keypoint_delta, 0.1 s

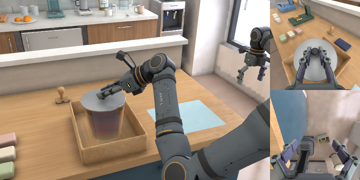R 541 548 1076, 0 100 0, 94 0 34, 106. L -104 425 759, -81 53 27, 31 0 95, 24. Camera 1503, 0 48 88, 100 0 0

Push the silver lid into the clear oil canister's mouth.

R500500500496501499504501502 L501499500493499477508499523
